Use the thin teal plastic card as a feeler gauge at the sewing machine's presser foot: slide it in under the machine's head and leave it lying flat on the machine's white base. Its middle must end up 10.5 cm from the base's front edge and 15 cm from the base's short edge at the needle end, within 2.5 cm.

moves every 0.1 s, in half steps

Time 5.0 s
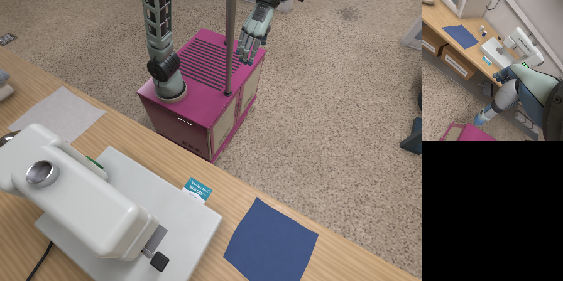C560 R528605383499600500447500415081t513490603i518589604m503590605r489590602l476588586e451573459

R501498502t503500500i500499500m500499500r500499500l500499500
Rt520512500i500498500m500486500r500491501l501489505
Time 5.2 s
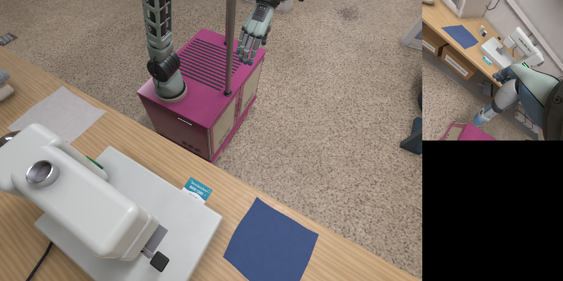C560 R528604383500600500447500415081t515490603i518588605m503589605r489589602l476587586e451573459

Rt521522500i500486503m500481500r500481503l498486506
R499500503t517527499i501481503m500483500r499481502l498483506
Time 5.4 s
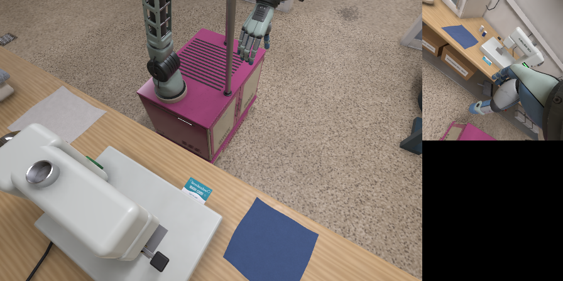C560 R528605383499600500447500415061t531504604i518581606m503575605r489577604l475577591e451573459

Rt510520498i500481502m500486500r500481500l499487503
Rt507512498i500484500m500487500r500485498l500491501
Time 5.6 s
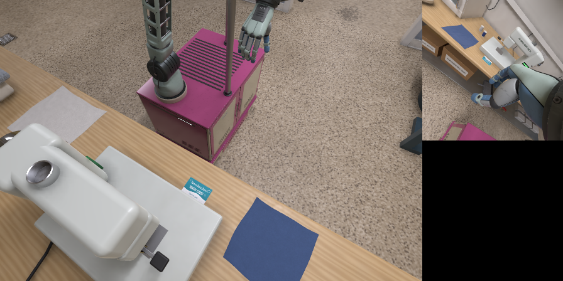C560 R528605383499600500447500415042t535515603i518570607m503569605r489568604l475569593e451573459

Rt506505498i499488499m500488500r501489498l501494500
Rt507502498i500491498m500492500l501495499
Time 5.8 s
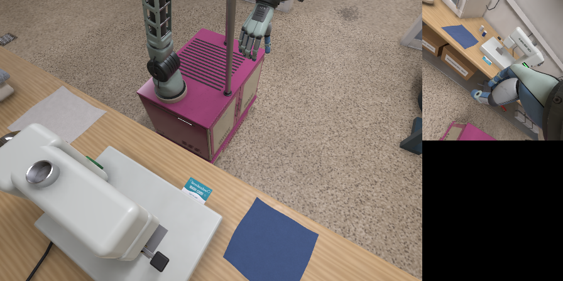C560 R528605383499600500447500415027t540520602i518560607m503559606r490559603l475564593e451573459

Rt508501498l502495499
Rt510501497l501495499
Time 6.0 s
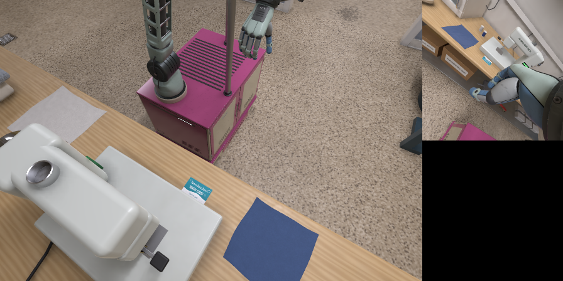C560 R528605383499600500447500415024t546520600i518557605m503557606r490558602l476561592e451573459

Rt511501496
Rt511502495l500499500
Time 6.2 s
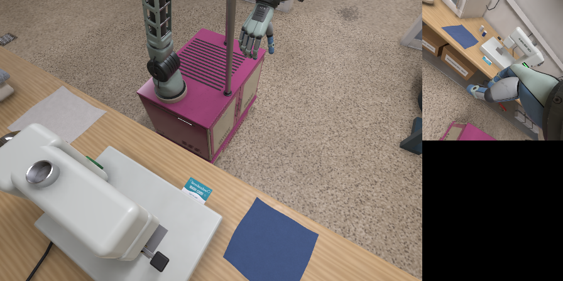C560 R528605383499600500447500415023t553521598i518557605m503557606r490558602l477559592e451573459

Rt511502494
Rt511502493
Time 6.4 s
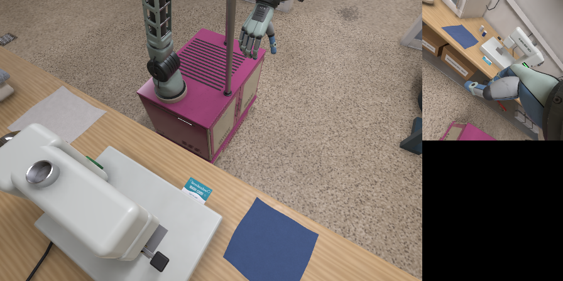C560 R528605383499600500447500415022t558522595i518557605m503557606r490558602l477559592e451573459

Rt510502493
Rt510503493
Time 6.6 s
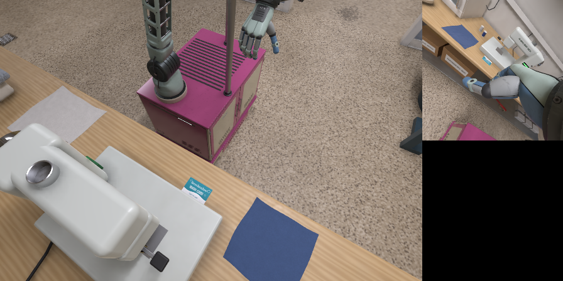C560 R528605383499600500447500415020t566524590i518557605m503557606r490558602l477559592e451573459

R499496503t509503492
Rt509503492
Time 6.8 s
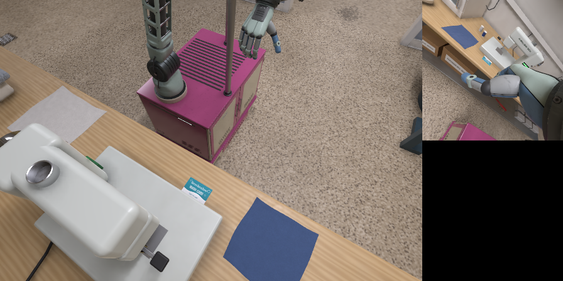C560 R528604383499600500447500415018t572526585i518557605m503557606r490558602l477559592e451573459

Rt508504491
Rt508504491
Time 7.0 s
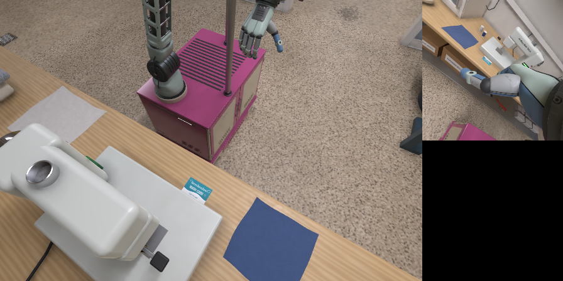C560 R528604383499600500447500415016t577528579i518557605m503557606r490558602l477559592e451573459

Rt507504491
R499502498498500501500t507504491
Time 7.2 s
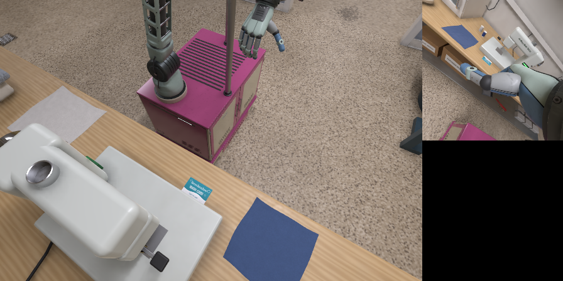C560 R528604383499600500447500415014t582531574i518557605m503557606r490558602l477559592e451573459

R492512484495500503500t506504490
R482524464492500505500t506505489
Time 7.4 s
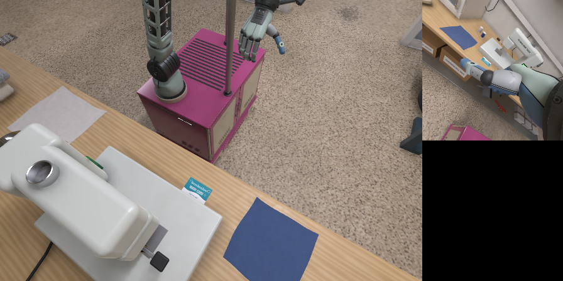C560 R527606381498600498447497415011t586533567i518557605m503557606r490558602l477559592e451573459

R474534443486500509500t506507486
R467544429483500511500t506508484
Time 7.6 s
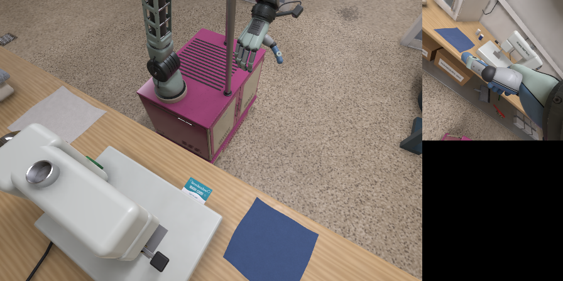C560 R523611373494600492447490416007t590538559i518557605m503557606r490558602l477559592e451573458

R463550424481500512500t504507485
R463550424480500510500
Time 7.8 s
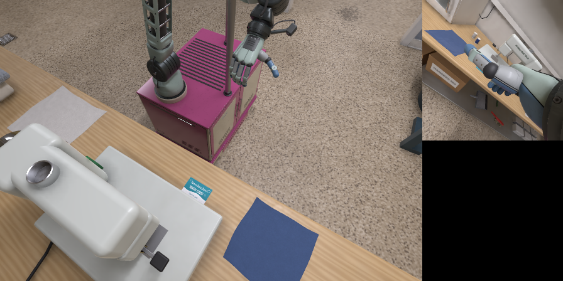C560 R519617364490598485448482417002t592542549i518557605m503557606r490558602l477559592e451573456

R463550424480500510500
R462550425481500512500
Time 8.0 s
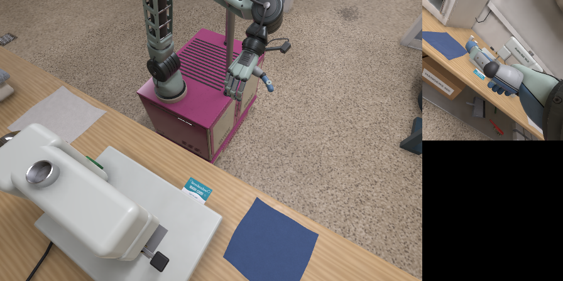C560 R515622355486597478449474418001t593543547i518557605m503557606r490558602l477559592e452573454

R463550424481500512500
R465550425481500512500
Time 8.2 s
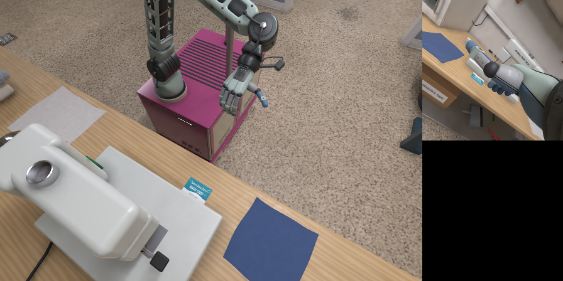C560 R511628346481594472450466420001t593543547i518557605m503557606r490558602l477559592e454574452

R463548426481500512500
R465550425480500510500
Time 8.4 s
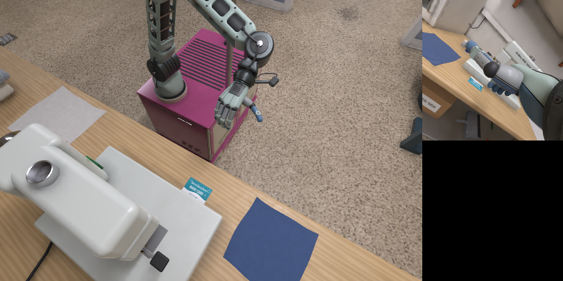C560 R507633337477591465452459423001t593543547i518557605m503557606r490558602l477559592e457575448

R463550424482500509500
R462552425483500511500e537518465
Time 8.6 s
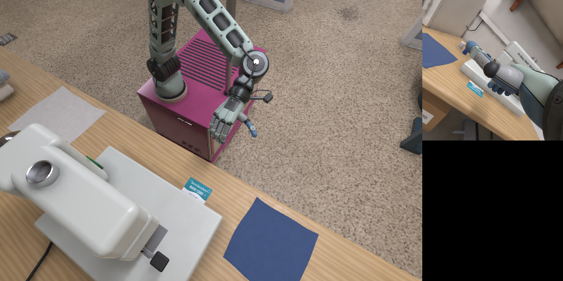C560 R503639328474588459453452426001t593543547i518557605m503557606r490558602l477559592e460577444

R463548431485500510500
R465548434486500509500
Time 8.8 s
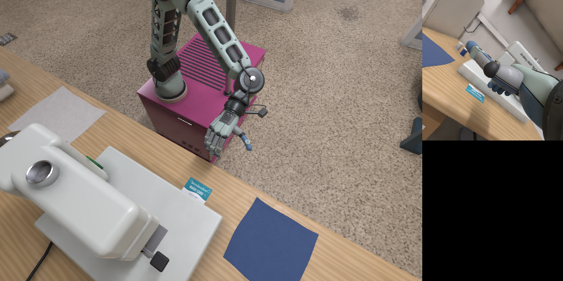C560 R499645320471584455455446428001t593543547i518557605m503557606r490558602l477559592e464579441

R463548434488500507500
R465546437489500505500
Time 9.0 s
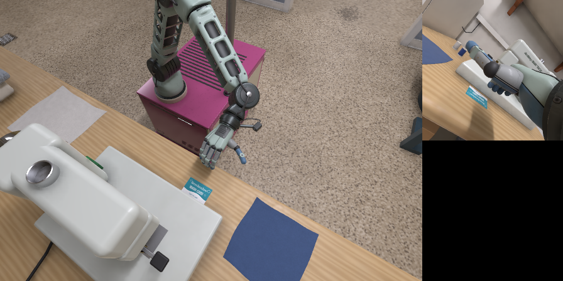C560 R495650312469582451457442431001t593543547i518557605m503557606r490558602l477559592e467582436

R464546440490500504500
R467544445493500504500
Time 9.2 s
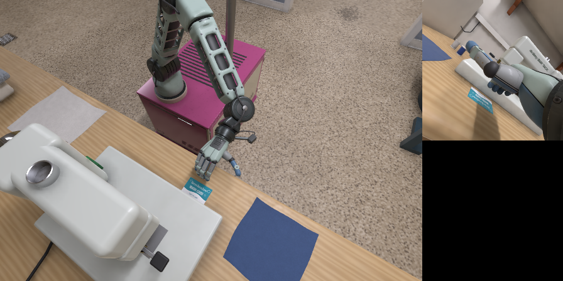C560 R491656306468580449458439433001t593543547i518557605m503557606r490558602l477559592e470584431

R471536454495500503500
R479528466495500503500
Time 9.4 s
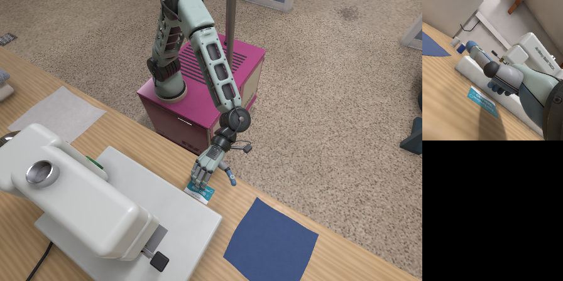C560 R489659301467579448458438433001t593543547i518557605m503557606r490558602l477559592e472587426

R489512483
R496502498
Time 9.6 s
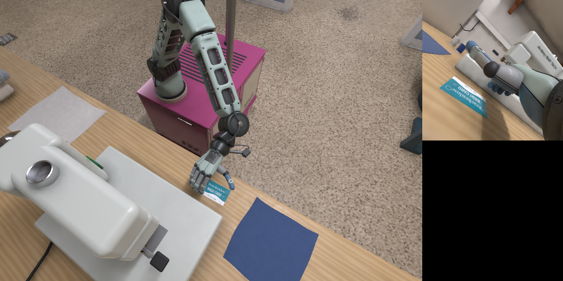C560 R487661299466578447459437434001t593543547i518557605m503557606r490558602l477559592e474588424

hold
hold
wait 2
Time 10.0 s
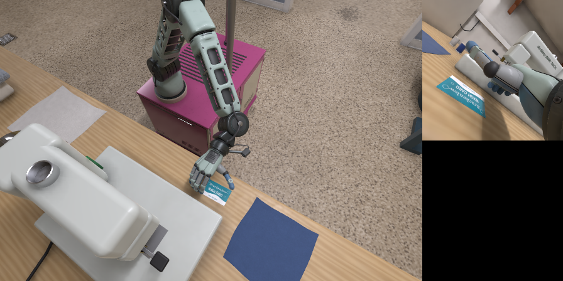C560 R487661299466578447459437434001t593543547i518557605m503557606r490558602l477559592e473588424

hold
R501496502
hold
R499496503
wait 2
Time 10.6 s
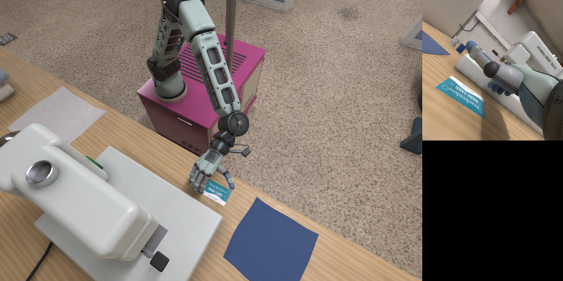C560 R487660299466578447459437434001t593543547i518557605m503557606r490558602l477559592e473588424

R510500501
R528504499
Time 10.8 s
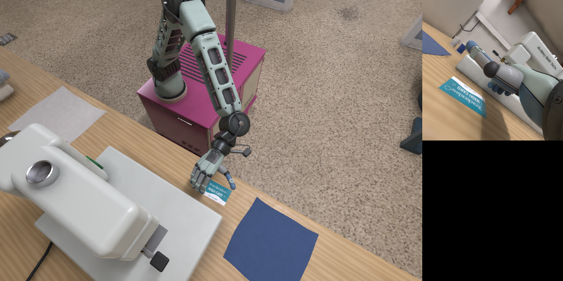C560 R489661299466578447459437434001t593543547i518557605m503557606r490558602l477559592e474588424

R545508500
R555510501
